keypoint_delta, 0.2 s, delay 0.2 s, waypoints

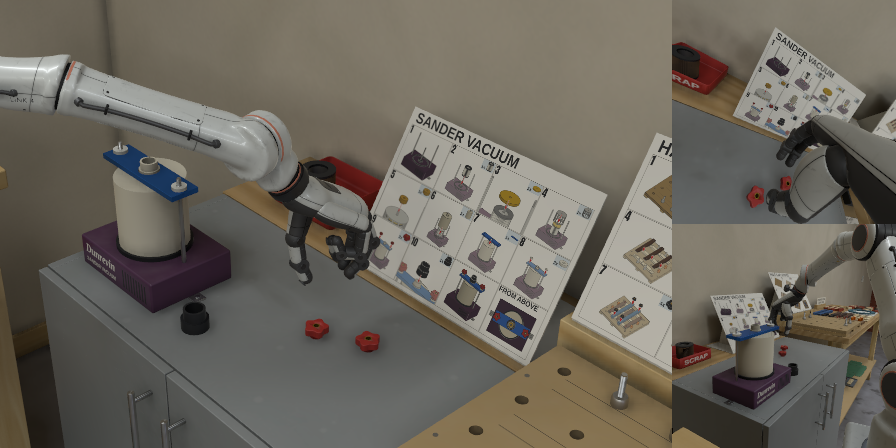R -1 988 1507, -2 100 0, 90 2 44, 51, tips 21 30 177, 34 103 178, 9 102 178, -14 57 94, -30 56 85. Base. Camera 1114, 1 51 86, 100 -1 0

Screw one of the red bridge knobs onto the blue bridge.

R562558464508500507498499491t500502500i500498500m500499500r500500499l500500500 B500500500
